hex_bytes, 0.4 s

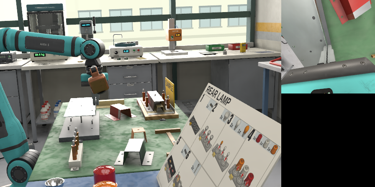R -202 339 1421, -1 100 -1, 99 2 11, 2. Camera 442, -1 21 98, 100 4 0

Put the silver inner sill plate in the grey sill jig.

8247D8800800800800FFF
